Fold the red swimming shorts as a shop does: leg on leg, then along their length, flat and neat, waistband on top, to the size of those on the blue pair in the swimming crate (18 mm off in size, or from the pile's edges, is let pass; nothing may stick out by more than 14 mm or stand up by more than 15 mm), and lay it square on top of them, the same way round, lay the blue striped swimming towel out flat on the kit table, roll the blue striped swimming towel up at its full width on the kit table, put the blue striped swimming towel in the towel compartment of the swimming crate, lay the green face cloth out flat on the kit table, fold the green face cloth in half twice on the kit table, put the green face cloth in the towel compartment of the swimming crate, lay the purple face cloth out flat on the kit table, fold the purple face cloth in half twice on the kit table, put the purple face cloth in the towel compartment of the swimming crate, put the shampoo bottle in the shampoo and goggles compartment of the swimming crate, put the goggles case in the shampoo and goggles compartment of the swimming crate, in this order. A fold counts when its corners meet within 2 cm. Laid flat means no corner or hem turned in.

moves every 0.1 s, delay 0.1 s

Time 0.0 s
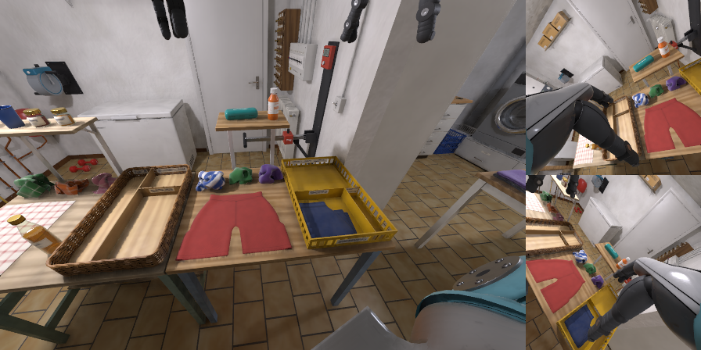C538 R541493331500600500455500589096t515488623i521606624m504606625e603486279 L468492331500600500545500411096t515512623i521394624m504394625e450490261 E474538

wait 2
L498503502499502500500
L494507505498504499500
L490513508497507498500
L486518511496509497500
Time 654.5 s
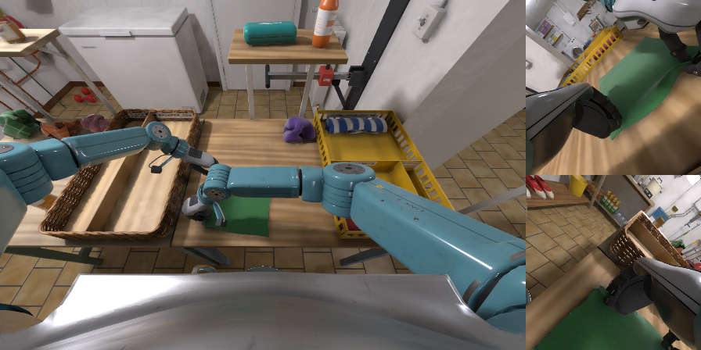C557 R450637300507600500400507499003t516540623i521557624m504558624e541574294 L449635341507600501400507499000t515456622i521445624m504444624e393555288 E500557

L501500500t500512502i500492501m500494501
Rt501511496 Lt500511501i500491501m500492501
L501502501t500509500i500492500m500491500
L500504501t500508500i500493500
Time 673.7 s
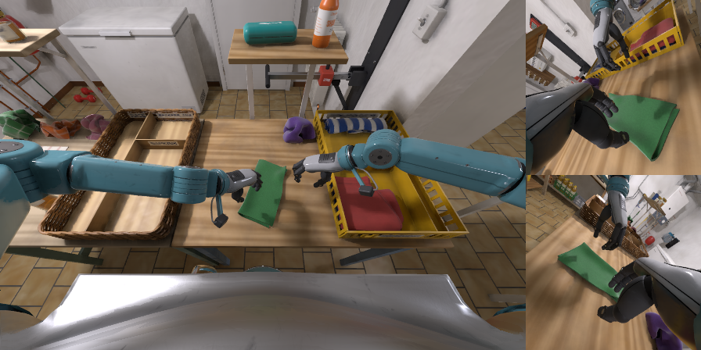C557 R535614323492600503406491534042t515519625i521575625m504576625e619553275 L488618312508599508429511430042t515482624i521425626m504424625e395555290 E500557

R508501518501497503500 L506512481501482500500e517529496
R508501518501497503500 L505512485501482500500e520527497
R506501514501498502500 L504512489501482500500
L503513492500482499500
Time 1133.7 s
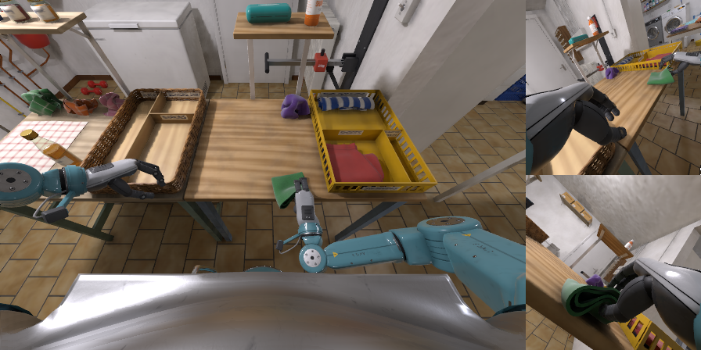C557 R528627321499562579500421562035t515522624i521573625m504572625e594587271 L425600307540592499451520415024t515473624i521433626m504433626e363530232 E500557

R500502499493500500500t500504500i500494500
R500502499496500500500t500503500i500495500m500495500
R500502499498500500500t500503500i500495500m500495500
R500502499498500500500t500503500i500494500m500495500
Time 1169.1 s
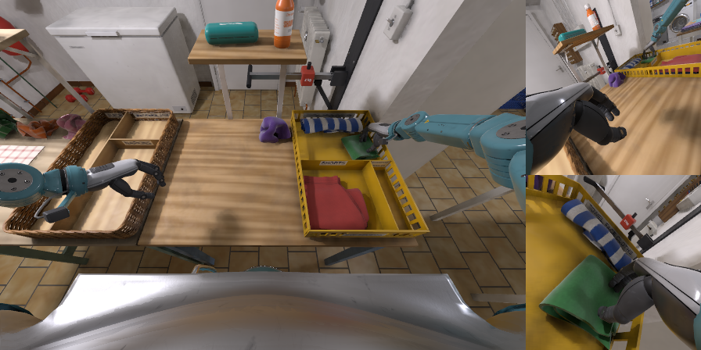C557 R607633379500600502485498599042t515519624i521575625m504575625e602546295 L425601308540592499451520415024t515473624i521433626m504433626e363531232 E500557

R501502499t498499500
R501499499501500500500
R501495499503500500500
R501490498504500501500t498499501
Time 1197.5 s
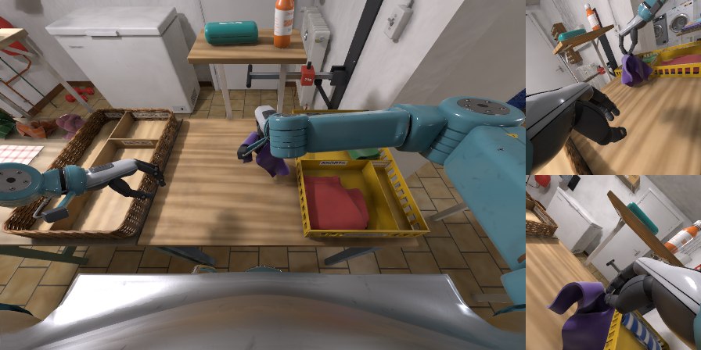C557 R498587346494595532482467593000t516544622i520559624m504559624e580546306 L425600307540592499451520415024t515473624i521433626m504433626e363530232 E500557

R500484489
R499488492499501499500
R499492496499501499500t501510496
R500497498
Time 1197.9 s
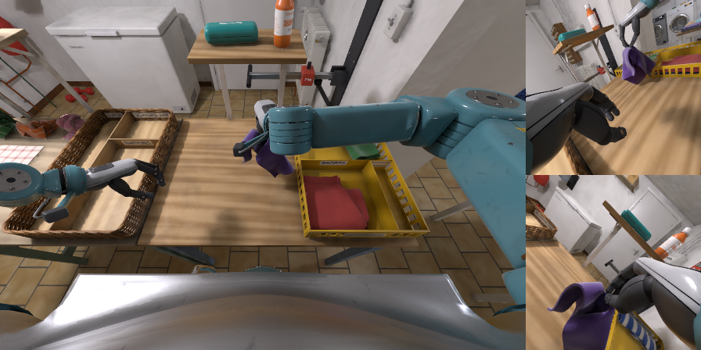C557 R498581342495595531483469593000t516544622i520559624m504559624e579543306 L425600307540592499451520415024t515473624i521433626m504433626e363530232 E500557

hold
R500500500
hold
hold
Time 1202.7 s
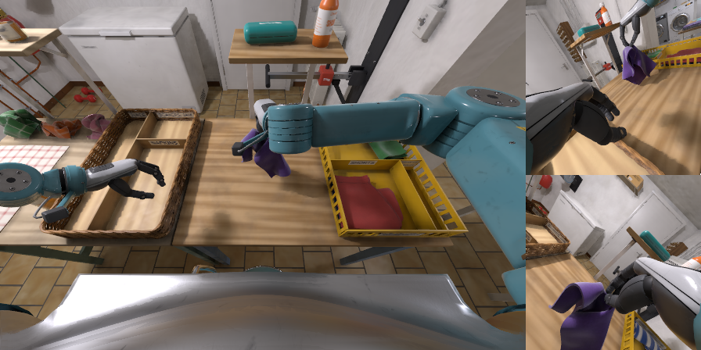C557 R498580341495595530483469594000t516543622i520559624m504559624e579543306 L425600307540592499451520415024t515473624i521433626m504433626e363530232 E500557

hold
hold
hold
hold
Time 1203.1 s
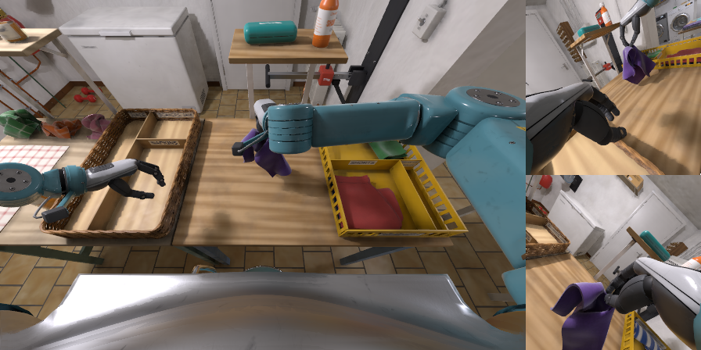C557 R498580341495595530483469594000t516543622i520559624m504559624e579543306 L425600307540592499451520415024t515473624i521433626m504433626e363530232 E500557

hold
hold
hold
hold
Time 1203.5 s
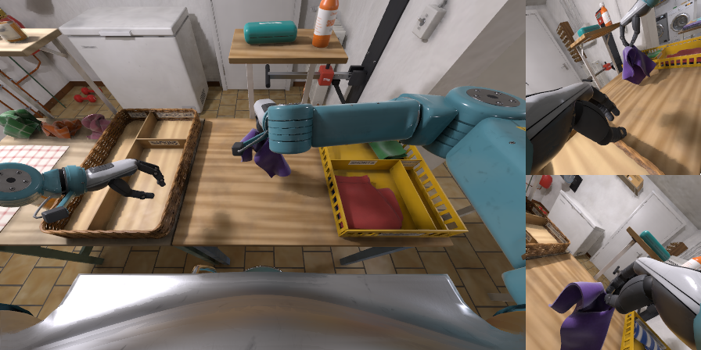C557 R498580341495595530483469594000t516543622i520559624m504559624e579543306 L425600307540592499451520415024t515473624i521433626m504433626e363530232 E500557

hold
hold
hold
hold
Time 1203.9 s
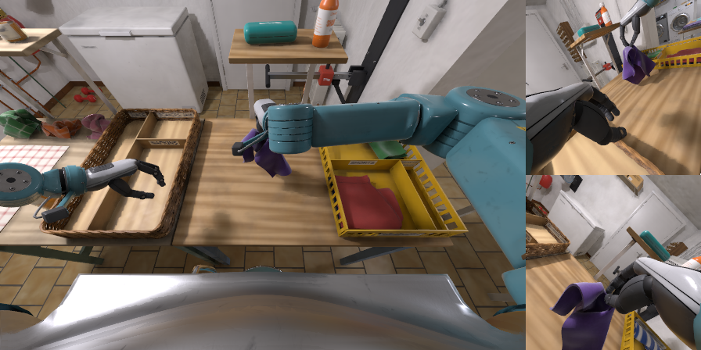C557 R498580341495595530483469594000t516543622i520559624m504559624e579543306 L425600307540592499451520415024t515473624i521433626m504433626e363530232 E500557

hold
hold
hold
hold
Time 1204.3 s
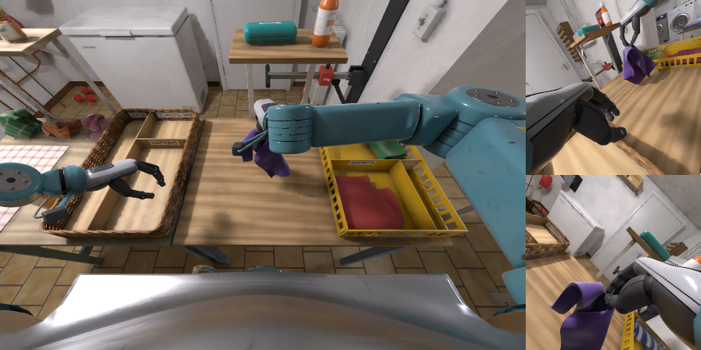C557 R498580341495595530483469594000t516543622i520559624m504559624e579543306 L425600307540592499451520415024t515473624i521433626m504433626e363530232 E500557

hold
hold
hold
hold
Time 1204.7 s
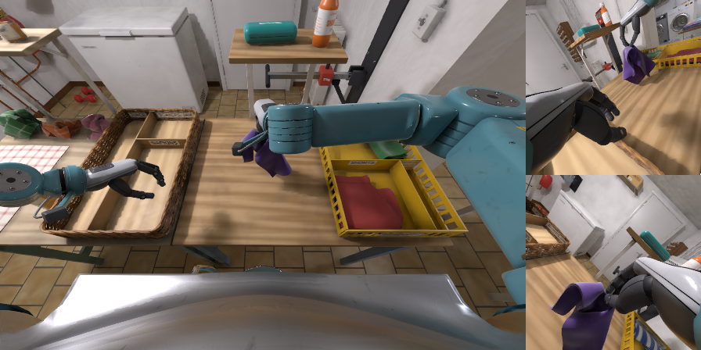C557 R498580341495595530483469594000t516543622i520559624m504559624e579543306 L425600307540592499451520415024t515473624i521433626m504433626e363530232 E500557

hold
hold
hold
hold
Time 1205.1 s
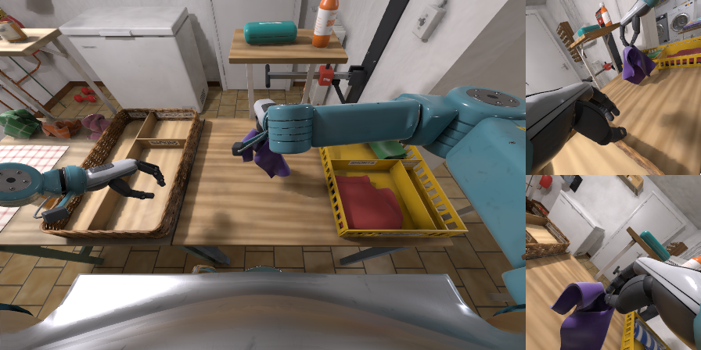C557 R498580341495595530483469594000t516543622i520559624m504559624e579543306 L425600307540592499451520415024t515473624i521433626m504433626e363530232 E500557

hold
hold
hold
hold
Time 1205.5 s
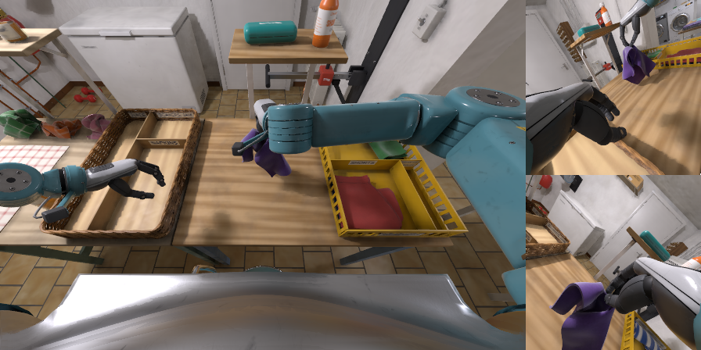C557 R498580341495595530483469594000t516543622i520559624m504559624e579543306 L425600307540592499451520415024t515473624i521433626m504433626e363530232 E500557

hold
hold
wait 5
L503500502500500499500
L515501509498498496500t500501500i500499500m500499500
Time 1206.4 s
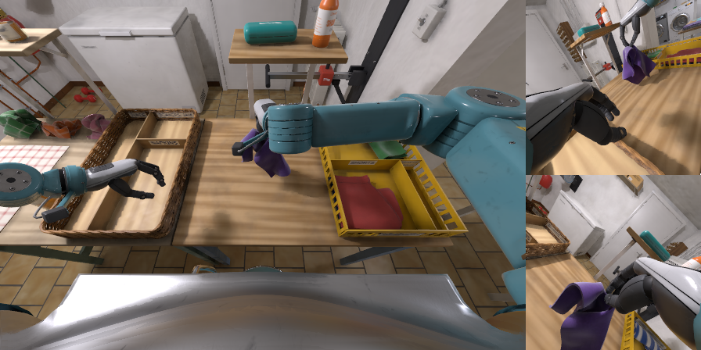C557 R498580341495595530483469594000t516543622i520559624m504559624e579543306 L425600307540592499451520415024t515473624i521433626m504433626e363530232 E500557

L528502518496496492500t500502500m500498500
L534503522495495489500i500499500
L534502522494495489500t500502500i500498500
L532502520495495489500
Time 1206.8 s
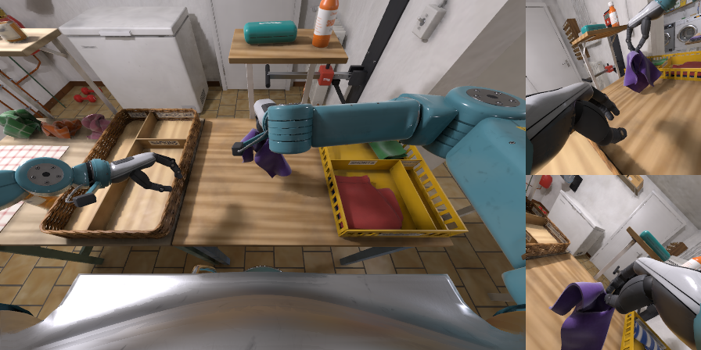C557 R498580341495595530483469594000t516543622i520559624m504559624e579543306 L437601315551586496458520411028t515475624i521432626m504431626e364535241 E500557

L531502519495495489500m500499500
L529502518495495489500
L527502517495495489500t501501500i500499500m500499500
L525503516495495489500m500499500
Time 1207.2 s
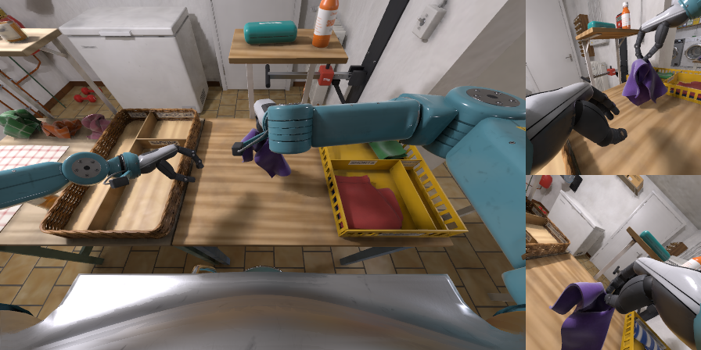C557 R498580341495595530483469594000t516543622i520559624m504559624e579543306 L450601323565576493468519407030t515475624i521431626m504431626e367543253 E500557

L523503515495495489500t500502500i500499500m500499500
L521502514495495489500m500499500
L520502513495495489500t500502500i500499500m500499500
L518502511495495489500m500499500
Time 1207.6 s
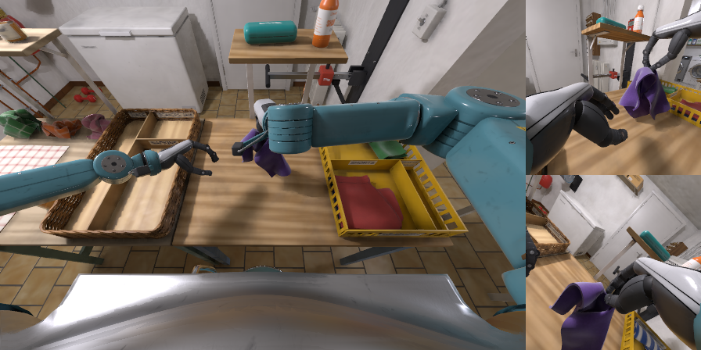C557 R498580341495595530483469594000t516543622i520559624m504559624e579543306 L460602329577564493477516404032t515477624i521430626m504429626e371550260 E500557

L516502510495495489500i500498500m500498500
L515502509495495490500t500501500i500499500
L513502508495495490500t500501500i500499500
L511502507495495489500
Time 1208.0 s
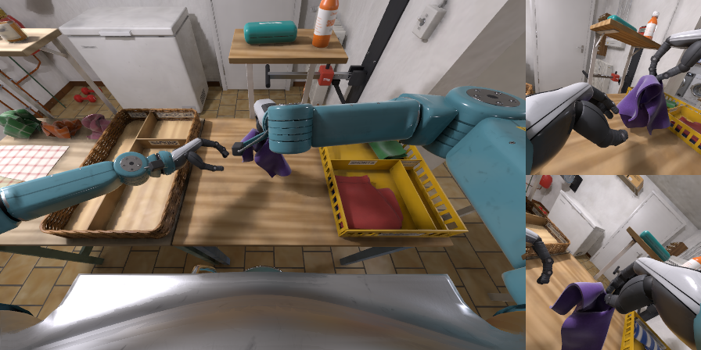C557 R498580341495595530483469594000t516543622i520559624m504559624e579543306 L468602333586551494486512402035t515478624i521428626m504428626e375559263 E500557

L510503506495495489500t500502500i500499500m500499500
L508503505495494489500
L506502503495495489500i500498500m500499500
L504502502494495489500
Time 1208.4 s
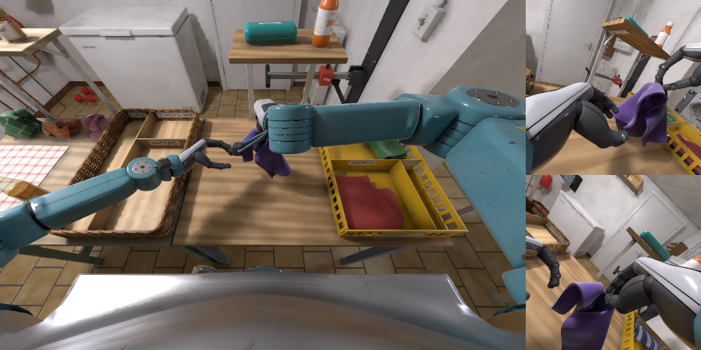C557 R498580341495595530483469594000t516543622i520559624m504559624e579543306 L472603336593536497495506400038t515480624i521427626m504427626e380569261 E500557

L502501501495495490500
L501501500497497494500
hold
hold
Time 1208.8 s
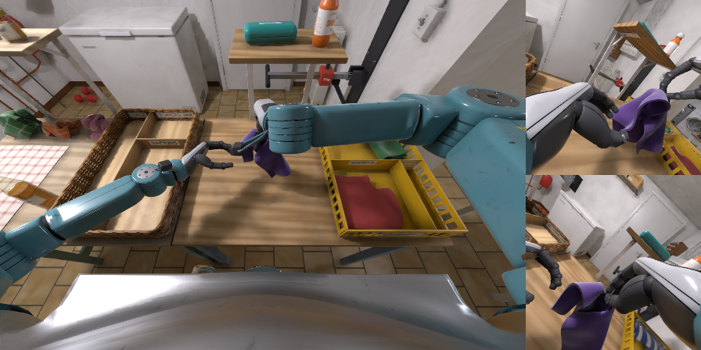C557 R498580341495595530483469594000t516543622i520559624m504559624e579543306 L473603336597525500500500400039t515480624i521426626m504426626e383576257 E500557

L508501500i500501499
L516501500m500501499
L520501500t500496499i500504499m500502499
L518501500t500498500i500501500m500502500
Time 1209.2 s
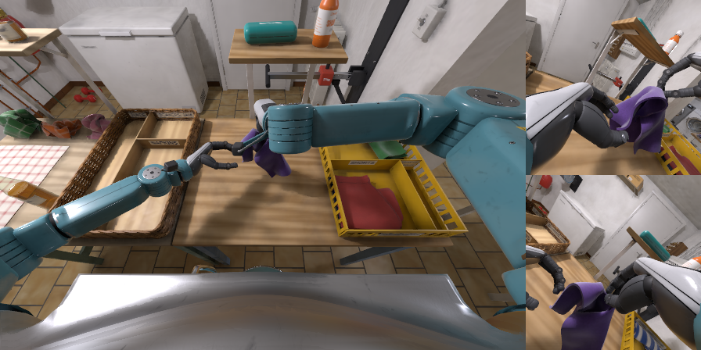C557 R498580341495595530483469594000t516543622i520559624m504559624e579543306 L477603337597525500500500400038t515480624i521427625m504427625e384577259 E500557

L515502500t500498500m500501500
L512502500t501494500i500502500m500502500
L509501500t500501500i500499500m501500500
L506500500t500496500i500502500m500502500
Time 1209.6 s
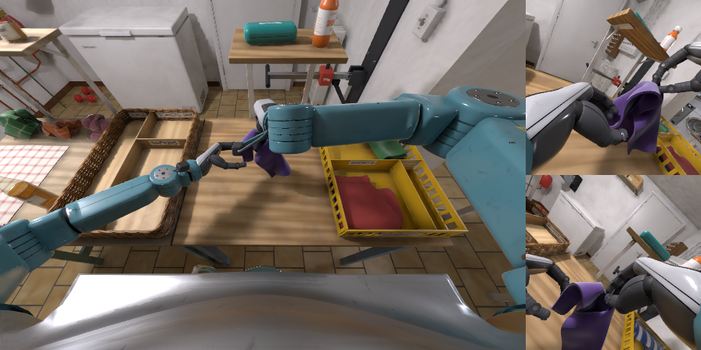C557 R498580341495595530483469594000t516543622i520559624m504559624e579543306 L483604337597525500500500400031t515475624i521429625m504429625e387577263 E500557

Lt500501500i500500501m500501500
Lt500497500i500501500
Lt500502500i500501500
Lt500497500i500505500m500504500
Li500504500
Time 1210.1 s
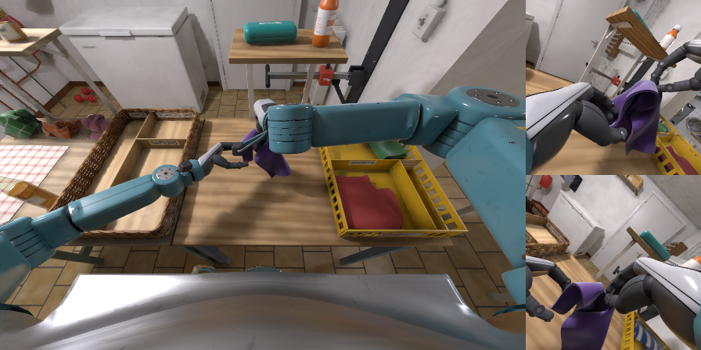C557 R498580341495595530483469594000t516543622i520559624m504559624e579543306 L484604337597525500500500400030t515475624i521430625m504430625e387577264 E500557

Lt500501500i500499500m500499500
Lt500496500i500502500m500501500
Lt500499500i500502500
Lt500497500
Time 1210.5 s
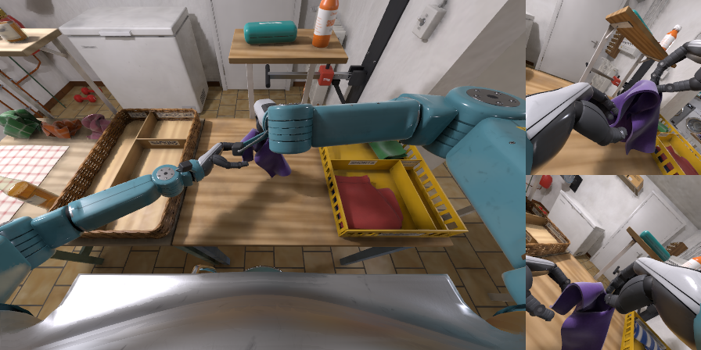C557 R498580341495595530483469594000t516543622i520559624m504559624e579543306 L484604337597525500500500400023t516472624i521434625m504433625e387577264 E500557

Lt500492498i500506498m500504499
Lt500499500i500501500m500501500
Lt500496499i500503499m500501499
Lt500500501i500501501m500503501
Lt500499500i500501500m500501500
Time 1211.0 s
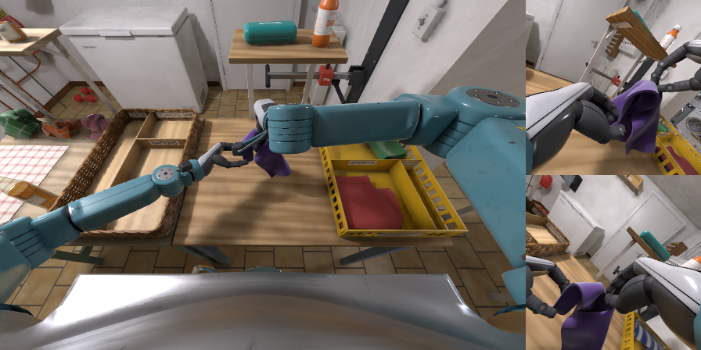C557 R498580341495595530483469594000t516543622i520559624m504559624e579543306 L484604337597525500500500400017t515468623i521437625m504435625e387577264 E500557

Lt500502501i500499501m500500501
Lt500498500i500503500m500505500
Lm500504500
Lt500497500i500504500m500505500
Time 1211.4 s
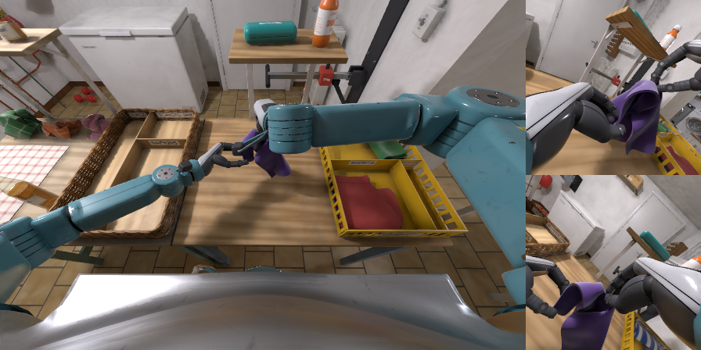C557 R498580341495595530483469594000t516543622i520559624m504559624e579543306 L484604337597525500500500400011t516466624i521440625m504440625e387577264 E500557

Lt499497500i500503500m500503500
Li500504500m500505500
Lt500497500i500504500m500505500
Li500504500m500505500
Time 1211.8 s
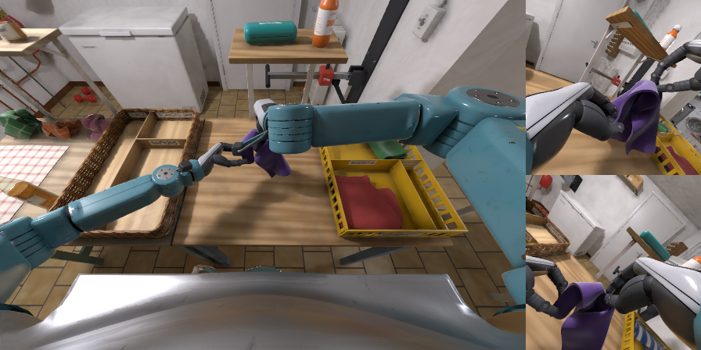C557 R498580341495595530483469594000t516543622i520559624m504559624e579543306 L484604337597525500500500400005t515464624i521443625m504444625e387577264 E500557

Lt500497501i500505500m500505500
Lt500496501i500505500m500506500
Lt500495500i500506499m500506499
Lt500494499i500507498
